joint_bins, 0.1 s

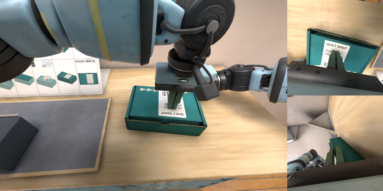R joints 147 54 -130 104 17 42 157, 532 -132 911, 8 98 -20, -1 -20 -98, 7. L joints 146 -2 -91 86 -70 89 81, 435 -97 931, 1 0 -100, 13 99 0, 2. Torso joints 279. Base. Head -3 46. Camera 233 -4 1181, 70 -4 -72, -5 -100 0

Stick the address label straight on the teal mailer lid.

128 128 128 128 128 128 128 19 128 128 128 129 128 127 129 14 128 128 128 128 128 128
